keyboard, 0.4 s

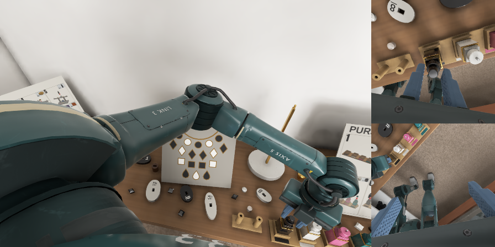R 410 210 10, 0 100 0, 74 0 -67, 110. L 292 518 188, 0 100 0, 75 1 -66, 28. Base. Head 42 42. Camera 623, 0 67 74, 100 0 0

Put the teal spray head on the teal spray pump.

L> a1 r19 w1 z2
